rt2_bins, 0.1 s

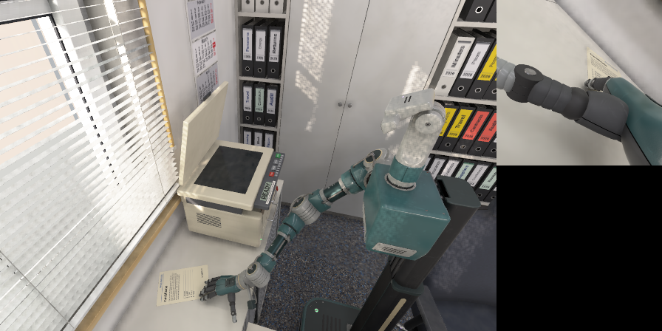R 559 194 -16, 23 7 -97, 93 27 24, 96, tips 123 5 34, 23 123 116, 5 132 118, -15 122 115, -35 118 91. Camera 308 664 1076, 22 -76 -61, -96 -28 0

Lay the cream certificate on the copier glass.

0 128 128 128 128 128 128 11 128 128 128 128 128 128 127 129 128 130 129 128 128 128 128
